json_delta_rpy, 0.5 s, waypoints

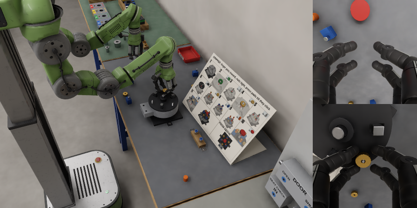R 533 -100 98, 0 0 -100, -50 86 0, 19, tips 18 -17 146, 18 18 147, -18 16 146, -18 -16 147. L 483 197 118, 0 0 -100, 55 83 0, 25, tips 19 21 147, 18 -20 146, -18 -21 147, -18 21 146. Base. Camera 134 -1057 1012, 25 67 -70, 94 -35 -1

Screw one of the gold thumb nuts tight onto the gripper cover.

{"right": {"position": {"x": -1.5, "y": -2.8, "z": -1.9}, "rotation": {"roll": -0.3, "pitch": 0.1, "yaw": 61.4}, "grip": 0.14, "thumb": {"thumb_x": -0.1, "thumb_y": 0.4, "thumb_z": 0.2}, "index": {"index_x": 0.0, "index_y": -1.6, "index_z": -0.9}, "middle": {"middle_x": 0.0, "middle_y": -0.1, "middle_z": 0.0}, "ring": {"ring_x": 0.0, "ring_y": 0.0, "ring_z": -1.0}}, "left": {"position": {"x": -1.0, "y": -1.4, "z": 0.8}, "rotation": {"roll": 0.1, "pitch": -0.1, "yaw": 0.0}, "thumb": {"thumb_x": 0.0, "thumb_y": -0.1, "thumb_z": 0.0}, "index": {"index_x": 0.0, "index_y": -0.3, "index_z": 0.1}, "middle": {"middle_x": 0.0, "middle_y": -0.1, "middle_z": -0.5}, "ring": {"ring_x": 0.0, "ring_y": 0.3, "ring_z": 0.1}}, "base": {"forward": 0.0, "left": -0.1, "turn_left": 0.0}}
